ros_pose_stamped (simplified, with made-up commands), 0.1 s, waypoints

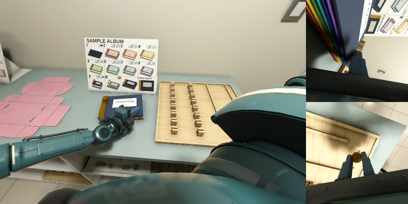R 73 -543 74, 0 0 -100, -98 17 0, 22. L 462 -218 51, 38 -88 -27, 16 -23 96, 0. Base. Head -36 44. Camera 95 -48 486, 58 -42 -69, -59 -81 0
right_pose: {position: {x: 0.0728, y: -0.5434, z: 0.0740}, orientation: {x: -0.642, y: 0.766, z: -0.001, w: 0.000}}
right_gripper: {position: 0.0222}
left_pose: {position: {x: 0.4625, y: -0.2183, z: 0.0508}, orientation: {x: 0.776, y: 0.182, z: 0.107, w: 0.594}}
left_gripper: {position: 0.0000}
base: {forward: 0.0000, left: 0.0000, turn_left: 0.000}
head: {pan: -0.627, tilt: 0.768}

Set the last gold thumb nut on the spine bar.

right_pose: {position: {x: 0.0996, y: -0.5242, z: 0.0851}, orientation: {x: -0.676, y: 0.737, z: -0.001, w: 0.000}}
right_gripper: {position: 0.0123}
left_pose: {position: {x: 0.4627, y: -0.2177, z: 0.0492}, orientation: {x: 0.778, y: 0.185, z: 0.107, w: 0.591}}
base: {forward: -0.0002, left: -0.0001, turn_left: 0.000}
head: {pan: -0.613, tilt: 0.765}
